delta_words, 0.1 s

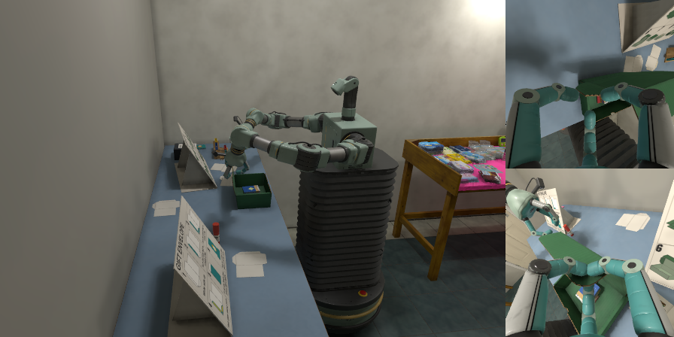R -82 644 1783, -40 44 -81, -32 76 57, 2, tips 0 -11 130, 6 0 129, -10 3 130. L -93 676 1523, -20 88 44, -51 -47 72, 36, tips 0 26 133, 22 -13 133, -22 -13 133. Base. Camera 896, 0 40 92, 100 0 0

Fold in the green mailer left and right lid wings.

R right 6 down 20 near 1 tipaway 1 ccw 2 tipleft 20 close 2t500510494i488496490m516493488 L right 0 tipaway 0 open 1t500500500i500500500m499500500 B500500500
